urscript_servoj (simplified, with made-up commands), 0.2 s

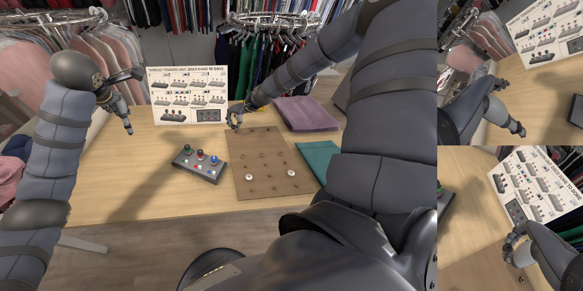R joints -40 144 -2 104 3 1 132, 557 -353 98, 0 1 -100, 98 22 0, 18, tips 15 31 124, 24 64 125, 7 65 125, -10 42 57, -22 42 52. L joints 67 6 -38 92 24 -111 41, 609 47 237, 0 0 -100, -100 0 0, 96, tips 15 12 123, 21 -106 124, 4 -106 125, -13 -107 122, -28 -104 102. Torso joints 655. Base. Camera 120 -37 545, 59 -32 -74, -47 -88 0
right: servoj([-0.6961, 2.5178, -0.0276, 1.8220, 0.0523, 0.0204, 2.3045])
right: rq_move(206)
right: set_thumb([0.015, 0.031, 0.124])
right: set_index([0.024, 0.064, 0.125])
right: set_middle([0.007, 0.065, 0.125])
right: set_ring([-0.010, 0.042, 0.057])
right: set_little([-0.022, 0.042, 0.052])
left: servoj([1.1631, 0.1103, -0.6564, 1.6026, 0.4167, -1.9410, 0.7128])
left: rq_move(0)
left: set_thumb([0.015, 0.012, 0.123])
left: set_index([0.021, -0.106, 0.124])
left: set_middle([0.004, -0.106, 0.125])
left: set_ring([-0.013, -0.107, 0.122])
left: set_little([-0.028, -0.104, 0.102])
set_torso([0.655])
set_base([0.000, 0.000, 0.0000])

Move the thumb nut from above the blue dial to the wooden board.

right: servoj([-0.7160, 2.5565, -0.0438, 1.8118, 0.0969, -0.0126, 2.3427])
right: rq_move(245)
right: set_thumb([0.015, 0.034, 0.123])
right: set_index([0.023, 0.062, 0.124])
right: set_middle([0.006, 0.061, 0.124])
right: set_ring([-0.010, 0.042, 0.058])
right: set_little([-0.022, 0.041, 0.053])
set_base([0.000, 0.000, -0.0001])
